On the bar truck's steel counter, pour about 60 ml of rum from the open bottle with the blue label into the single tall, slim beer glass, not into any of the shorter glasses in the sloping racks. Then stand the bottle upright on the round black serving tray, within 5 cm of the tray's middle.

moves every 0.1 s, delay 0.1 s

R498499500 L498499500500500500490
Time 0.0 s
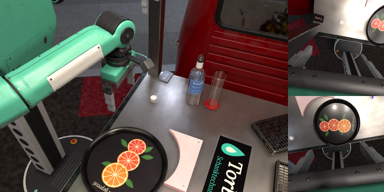C545 R487628376500600500459500409110e418584313 L509612484499600500460499408110e461538562

L498500500499501499500
L498501500498502498500
L497504500497505495500
L495507500495507493500
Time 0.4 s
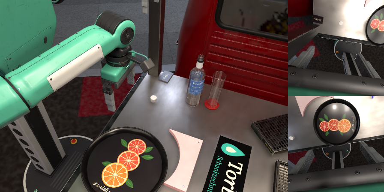C545 R487628376500600500459500409110e418584314 L509613484501600498458498409100e461539563

L495509500493509491500
L494511501491511490500
L494512501490513489500
L494512501490513488500
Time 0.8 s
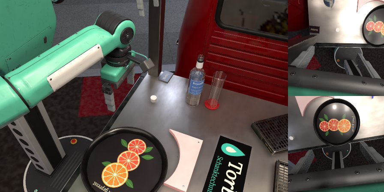C545 R486628376500600500459500409110e418584314 L507617484513598486445495417100e458546572

L494512500490513488500
L493512500490512488500
L493511500490512489500
L493511500491512489500
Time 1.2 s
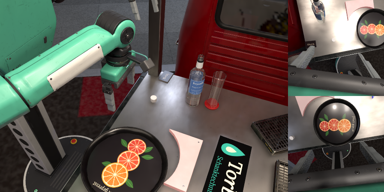C545 R487628376500600500459500409110e418584314 L505623485526591468429495429100e454564586

L494513500491511488500
L496516498491510488500
L502522497491505488500e491595503
L508530497492500489500e486577497
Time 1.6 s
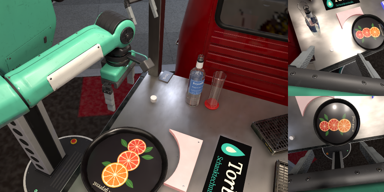C545 R486628376500600500459500409110e418584314 L504629484534581451419499442100e451600594

L513538497492494489500e481560495
L518543495492490489500e481551494
R498499499 L522547495492488489500e481550490
L524548496492487490500e479557483
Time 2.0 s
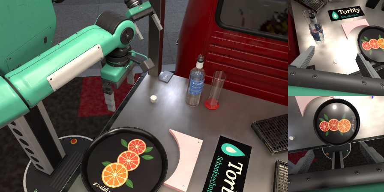C545 R486628376500600500459500409110e418584313 L511646482551568447425504434100e443629592

L524548497492486490500e474564476
L523549496491486490500
L523549496491487489500
L523548496492487489500
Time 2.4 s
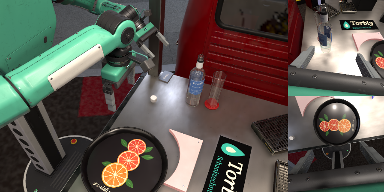C545 R487628376500600500459500409110e418584314 L522667481569553451440505420100e432655583

L523549496492486489500
L523549496492486490500
L521545497492487491500
L518540498493489491500
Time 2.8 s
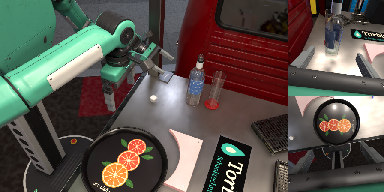C545 R486628376500600500459500409110e418584314 L532687480584536461457503410100e416680562

L514531498495491493500
L509521498496494496500
L505511499498497497500
L501504501499499499500
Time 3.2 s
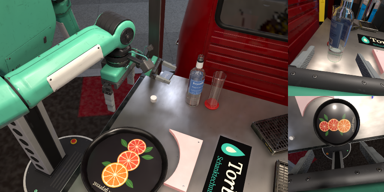C545 R486628376500600500459500409110e418584314 L537699479591526468467500406100e406691541

L500500501
hold
hold
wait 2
L498498500
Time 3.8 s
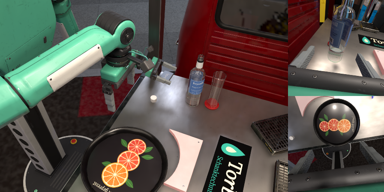C545 R487628376500600500459500409110e418584314 L538700479591526469467500405100e405692540

hold
hold
L500499500
L505499497500499499500
L511501493500497498500
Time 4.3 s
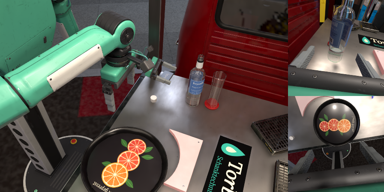C545 R486628376500600500459500409110e418584314 L538700479591526469468500405100e405692540

L522503486499495496500
L531504481499495495500
L538504479499495495500
L540503481499495496500
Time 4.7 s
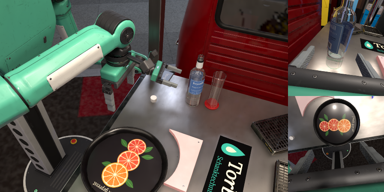C545 R486628376500600500459500409110e418584314 L547701473594521473473500404100e410696526

L538501485
L535500490499498499500
L530499494
L524499495
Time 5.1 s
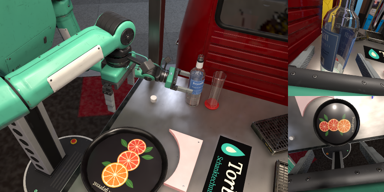C545 R487629375500600500459500409110e418584313 L563702467596517478477500403100e422697510

L516498497
L509498499
L503499500
hold
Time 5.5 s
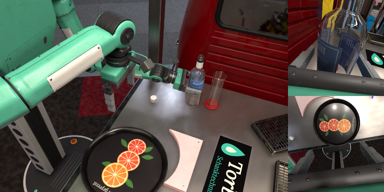C545 R487628376500600500459500409110e418584313 L571702465596517478478500402100e430696507

hold
L499499500500500500460
L499499500500500500460
L499499500500500500460
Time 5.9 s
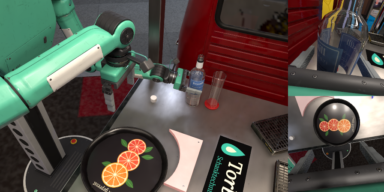C545 R486628376500600500459500409110e418584313 L571702465596517478478500403100e430696507

L498498501500500500460
L498499501500500500490
L499499500500500500490
L499498500500500500490
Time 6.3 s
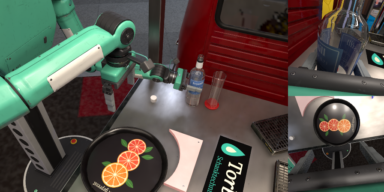C545 R487628376500600500459500409110e418584313 L571702465596517478478500403070e430696507

L498493500
L498487500
L497477501
L496472501
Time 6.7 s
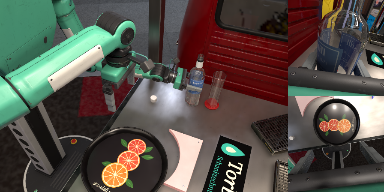C545 R487629376500600500459500409110e418584313 L571701465596518478478500402070e430696508

L496474501
L497480500
L499489500
hold
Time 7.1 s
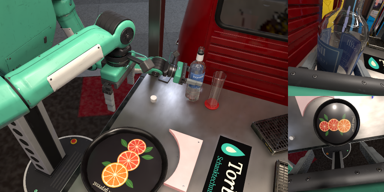C545 R486628376500600500459500409110e418584313 L570692465596518478478500403070e431695510

L499497500
hold
hold
hold
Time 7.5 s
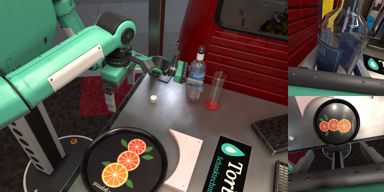C545 R487629376500600500459500409110e418584313 L571691465596517478478500403070e431695510

hold
L498497500
hold
hold
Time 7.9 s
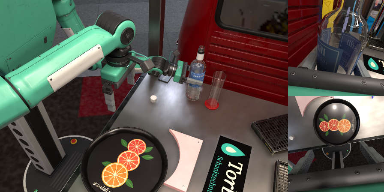C545 R487628376500600500459500409110e418584313 L570691465596517478478500403070e431695510

hold
L497497497499501501500e505499505
L495496493497502503500
L493495488494504505500
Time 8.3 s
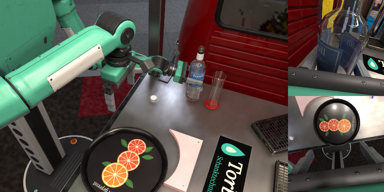C545 R487629376500600500459500409110e418584313 L570691465596518477477499403070e432695511

L492493482492505508500
L490491476490506510500
L488490472488508511500
L487491471487508512500
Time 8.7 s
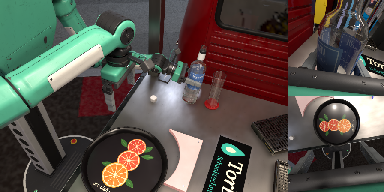C545 R487628376500600500459500409110e418584313 L567689457592525469472485405070e435694515

L487490471487508512500
L487490470487508512500
L487489471487508512500
L487489471487508513500
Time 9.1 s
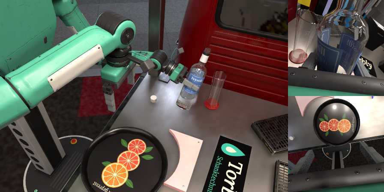C545 R487628376500600500459500409110e418584313 L562686445582533453466463414070e440692518

L487489472487508513500
L488490475486507513500
L490492479487506513500
L493494486487504514500
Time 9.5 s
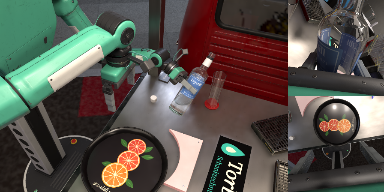C545 R487629376500600500459500409110e418584313 L557683433569537438467441427070e445690517

L496495492487503515500
L498497497488501515500
L499497500488500515500
L499497501489500515500
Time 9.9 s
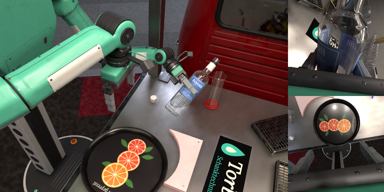C545 R487629376500600500459500409110e418584313 L556682429558539428478423440070e448689515

L500498502489500515500
L500498501490500514500
L500498501491500513500
L499498501492500511500
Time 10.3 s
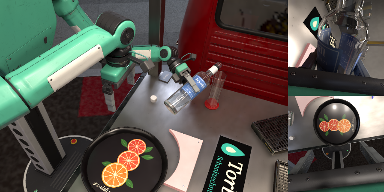C545 R487628376500600500459500409110e418584313 L557682429550538422496412454070e450688514

L499497501493500509500
L498498501495500507500
L499497500497500504500
hold
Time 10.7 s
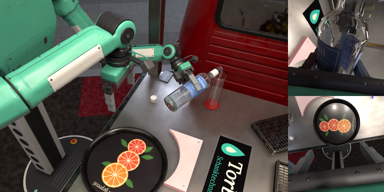C545 R487628376500600500459500409110e418584313 L557682429544537418508408462070e451688512

L498497500499500501500
hold
L498498501
hold
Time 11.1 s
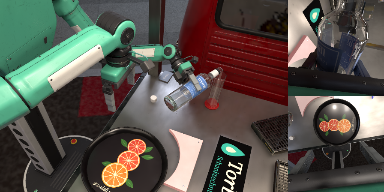C545 R487629376500600500459500409110e418584313 L557682429544537418509407463070e451688512

L498497500499500502500
L497495499497500504500
L497493499496500505500
L496492499496500505500
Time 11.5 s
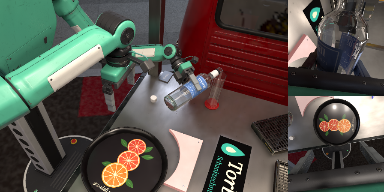C545 R487628376500600500459500409110e418584313 L557682429543537417512407465070e451688512

L497491499496500505500
L497490499496500506500
L498489500496500506500
L498489500496500505500
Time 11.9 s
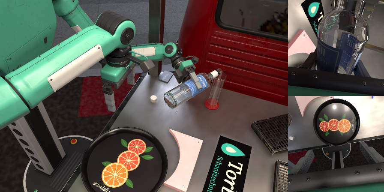C545 R487628376500600500459500409110e418584313 L556679429540535415519407470070e452687511

L498490500496500505500
L498491500497500504500
L499492501498500503500
L499493501498500502500
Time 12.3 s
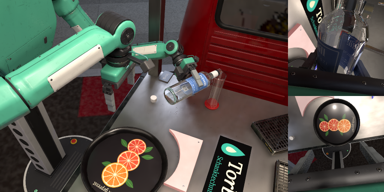C545 R487629376500600500459500409110e418584313 L556676428538534414525407474070e453687510

hold
L498497500499500501500
L498497500
hold
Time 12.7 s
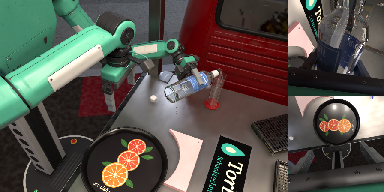C545 R487628376500600500459500409110e418584313 L556675429537533413527407476070e454687509

hold
L498497501499500501500
L498496501
hold
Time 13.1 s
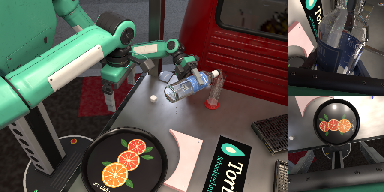C545 R487628376500600500459500409110e418584313 L556674429537533413528407477070e454686509

hold
L499497500
L499496500500500501500
hold
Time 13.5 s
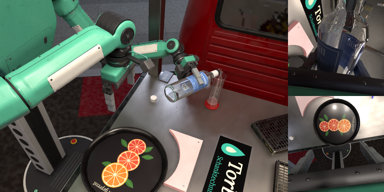C545 R487628376500600500459500409110e418584313 L556674429537533413528407477070e454686509

L498497501499500501500
L498497501
hold
L498496500
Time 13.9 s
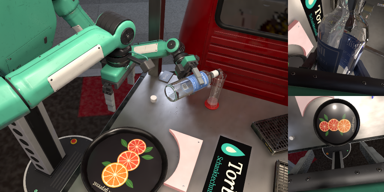C545 R487629376500600500459500409110e418584313 L556674429536533413529407477070e454686509

hold
L499496500499500501500
hold
hold
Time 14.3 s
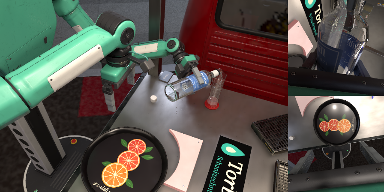C545 R487628376500600500459500409110e418584313 L556673429536533413529407478070e454686509

L498497501
hold
hold
hold
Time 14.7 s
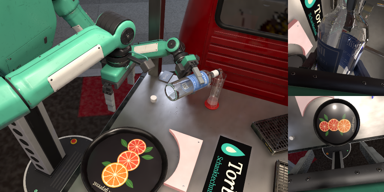C545 R487629376500600500459500409110e418584313 L556673429536532412530407478070e454686509

L498500500501500499500
L498503500502500497500
L497507500503500495500
L497510500504500494500
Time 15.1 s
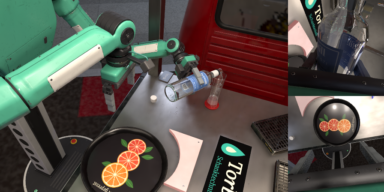C545 R487629376500600500459500409110e418584313 L556674429537533413528407476070e454686509

L497511500505500494500
L498509500504500494500
L499506501503500495500
L499504501502499497500
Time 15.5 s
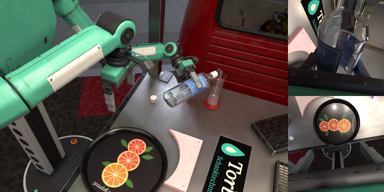C545 R487628376500600500459500409110e418584313 L556679428540535415519406470070e452687511

hold
L498499500500500500500
hold
hold
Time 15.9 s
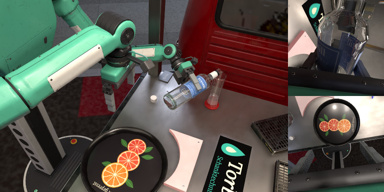C545 R487628376500600500459500409110e418584313 L556681428541536416516407468070e451688511

hold
hold
hold
hold
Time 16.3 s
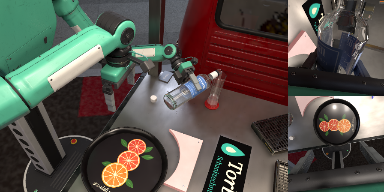C545 R487629376500600500459500409110e418584313 L556681428541536416516407468070e451688511

hold
hold
hold
hold
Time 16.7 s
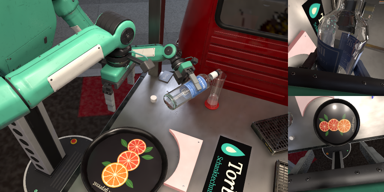C545 R487628376500600500459500409110e418584313 L556681429541536416516407468070e451688511

hold
hold
hold
hold
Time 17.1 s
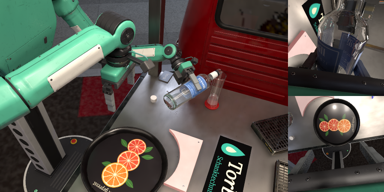C545 R487628376500600500459500409110e418584313 L556681428541536416516407468070e451688511

hold
hold
hold
hold
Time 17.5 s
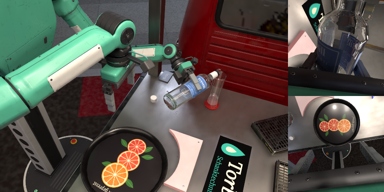C545 R487628376500600500459500409110e418584313 L556681428541536416516407468070e451688511

hold
hold
hold
hold
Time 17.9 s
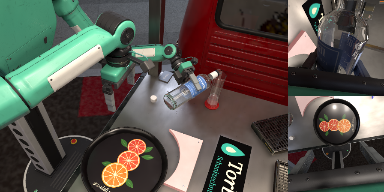C545 R487628376500600500459500409110e418584313 L556681428541536416516407468070e451688511

hold
hold
hold
hold
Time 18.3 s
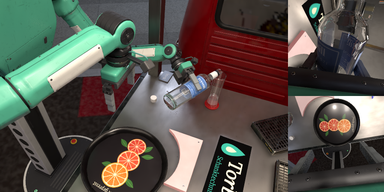C545 R487628376500600500459500409110e418584313 L556681428541536416516407468070e451688511

L498498500501500499500
L498497500503500497500
L498497500505500493500
L498497500506500490500
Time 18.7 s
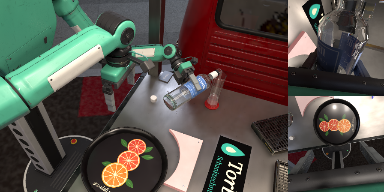C545 R487629376500600500459500409110e418584313 L556681428542537417514407466070e451688511

L497497500508500488500
L496497500510500486500
L494497497510501485500
L490497494509502485500
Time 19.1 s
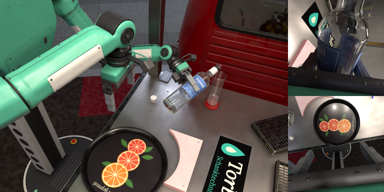C545 R487628376500600500459500409110e418584313 L556681428549538422497411455070e450688513

L484498488507504485500
L477499483506506485500
L471499478505508485500
L467500475505509485500
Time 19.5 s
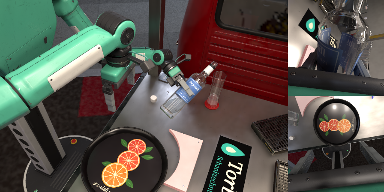C545 R487629376500600500459500409110e418584313 L550681423554535424475420445070e446690515

L464501472504509485500
L464500471504510485500
L464501472504510485500
L465500473504510485500
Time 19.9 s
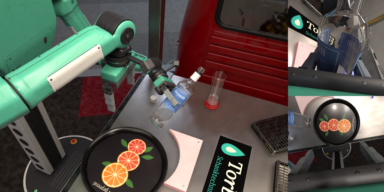C545 R486628376500600500459500409110e418584313 L536682412551529419450433445070e441692517

L464501473504510484500
L464501473504510484500
L464501473504510485500
L464500473504509485500
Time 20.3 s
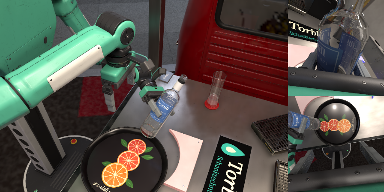C545 R487629376500600500459500409110e418584313 L522683400546523414429451449070e439692518

L464501473505509484500
L464501472505510485500
L464501473504510485500
L464502473504510485500
